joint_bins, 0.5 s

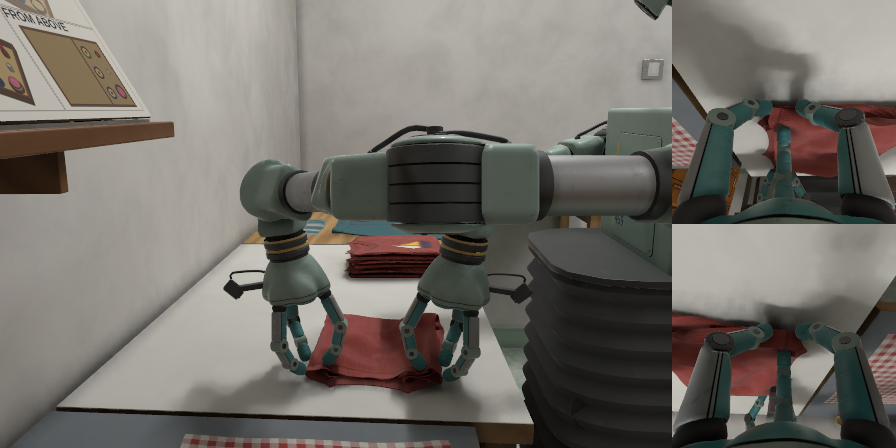R joints 77 -6 -81 103 -161 134 170, 383 124 29, 18 0 -98, 40 91 8, 31, tips 0 -24 147, 21 12 146, -20 12 146. L joints 93 19 -101 69 -110 107 -46, 562 118 26, -17 0 -99, 49 -87 -8, 32, tips 0 24 146, 21 -12 146, -20 -12 146. Torso joints 237. Base. Camera 425 864 368, 13 -97 -20, -99 -12 -2

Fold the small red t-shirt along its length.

127 129 130 126 129 127 128 29 128 136 128 122 125 128 134 125 128 128 130 129 131 129 128 128 32 128 121 128 124 131 128 134 131 128 128 128 128 128
